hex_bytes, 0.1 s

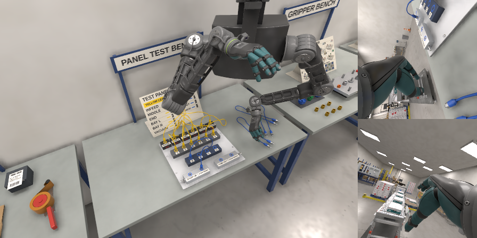R 244 371 586, 46 65 -61, 12 -72 -68, 96, tips 15 -12 123, 21 106 124, 4 106 125, -13 107 122. L 412 1003 868, 48 75 -46, 69 1 73, 14, tips 15 -26 124, 15 -68 125, 6 -44 74, -10 -40 66. Base. Camera 1109, -6 68 73, 100 9 0

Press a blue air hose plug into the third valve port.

80080080080080080000080080080080080080080080080080080080084E8C38A0817742830DA0800800800800800800800800800800800800800800800
